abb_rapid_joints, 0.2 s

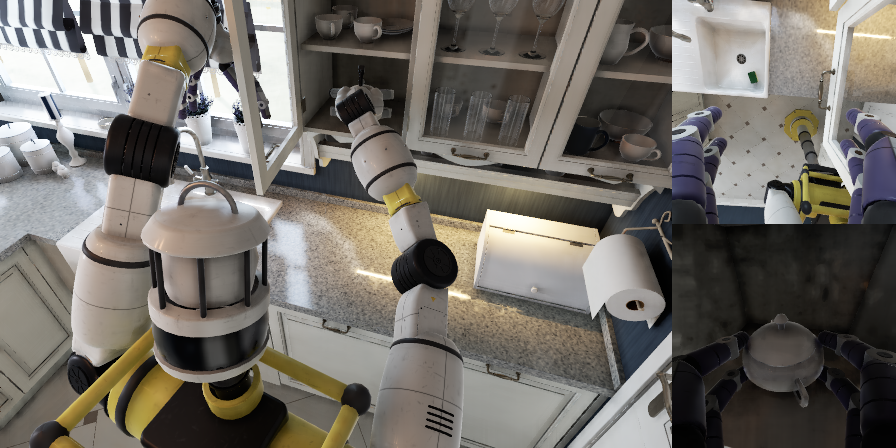R joints 105 -11 -60 41 -138 57 -56, 1067 200 637, 88 34 -33, 36 -93 0, 113, tips 30 -69 234, 29 69 235, -29 59 234, -29 -62 234. L joints 155 -10 140 49 25 115 -101, 640 444 722, 0 0 -100, 22 -98 0, 202, tips 29 117 235, 29 -117 234, -29 -117 234, -29 117 234. Torso joints 612. Camera -166 -345 1206, 68 36 -64, 46 -89 -1
T_ROB_R: MoveAbsJ [105.1,-11.3,-59.5,40.7,-138.0,57.3,-56.4], vmax, fine, tool0;
T_ROB_R: g_MoveTo 113.1;
T_ROB_R: Set_thumb [30.2,-69.4,234.4];
T_ROB_R: Set_index [29.5,69.3,234.6];
T_ROB_R: Set_middle [-29.5,59.2,234.3];
T_ROB_R: Set_ring [-29.5,-61.9,234.3];
T_ROB_L: MoveAbsJ [155.4,-9.7,140.1,48.7,25.0,115.1,-101.1], vmax, fine, tool0;
T_ROB_L: g_MoveTo 201.7;
T_ROB_L: Set_thumb [29.5,116.9,234.5];
T_ROB_L: Set_index [29.5,-116.9,234.5];
T_ROB_L: Set_middle [-29.5,-116.9,234.5];
T_ROB_L: Set_ring [-29.5,116.9,234.5];
Set_torso [612.1];

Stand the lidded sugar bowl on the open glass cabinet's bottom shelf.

T_ROB_R: MoveAbsJ [104.5,-10.9,-60.0,41.7,-139.1,56.5,-55.3], vmax, fine, tool0;
T_ROB_R: g_MoveTo 98.1;
T_ROB_R: Set_thumb [29.5,-57.6,233.8];
T_ROB_R: Set_index [30.5,49.3,232.5];
T_ROB_R: Set_middle [-28.5,41.2,231.3];
T_ROB_R: Set_ring [-28.5,-41.8,232.1];
T_ROB_L: MoveAbsJ [155.5,-9.7,140.2,48.8,25.1,115.1,-101.1], vmax, fine, tool0;
